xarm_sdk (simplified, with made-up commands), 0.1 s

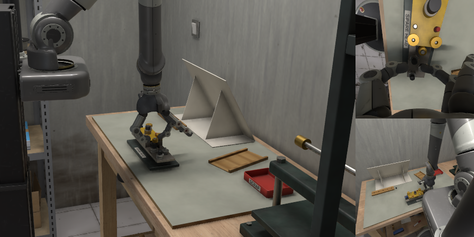R 389 35 99, 6 1 -100, 98 19 6, 27, tips 0 -27 158, 30 123 158, 0 24 160, -30 124 158. Base. Camera 55 -1498 707, 25 91 -32, 97 -25 3
arm.set_servo_cartesian([389.1, 35.4, 98.7, 176.6, -0.1, 101.2])
arm.set_gripper_position(151)
arm.move_thumb(0.0, -26.5, 157.8)
arm.move_index(30.3, 123.1, 158.5)
arm.move_middle(0.0, 23.9, 159.7)
arm.move_ring(-30.3, 123.9, 157.8)
base.move(0.0, 0.0, 0.0)

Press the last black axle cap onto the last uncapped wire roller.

arm.set_servo_cartesian([389.7, 35.9, 99.1, 176.7, -0.1, 101.2])
arm.set_gripper_position(152)
arm.move_thumb(0.0, -26.4, 157.9)
arm.move_index(30.3, 125.2, 156.4)
arm.move_middle(0.0, 24.3, 159.6)
arm.move_ring(-30.3, 124.5, 157.4)
base.move(0.0, 0.1, 0.0)
